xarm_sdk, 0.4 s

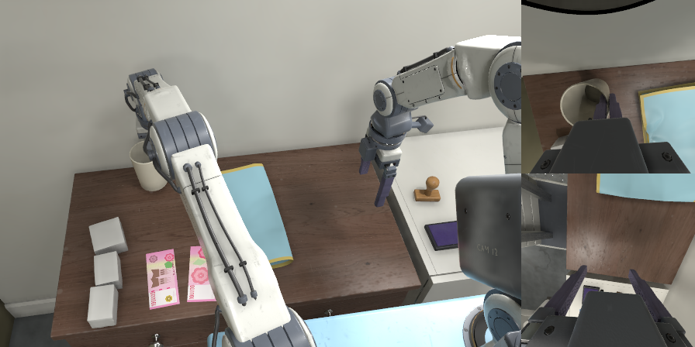R 654 -99 181, 0 0 -100, 100 7 0, 79. L 887 352 95, 14 2 -99, 0 -100 -2, 4. Camera 75 224 942, 64 -9 -76, -15 -99 0
right.set_servo_cartesian([654.2, -98.9, 180.8, -180.0, 0.1, 94.2])
right.set_gripper_position(843)
left.set_servo_cartesian([887.3, 351.6, 94.7, -178.6, -7.9, -0.1])
left.set_gripper_position(48)

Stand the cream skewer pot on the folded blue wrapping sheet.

right.set_servo_cartesian([654.1, -99.0, 180.9, -180.0, 0.1, 94.2])
left.set_servo_cartesian([887.3, 351.7, 142.7, -178.5, -8.0, -0.1])
left.set_gripper_position(0)
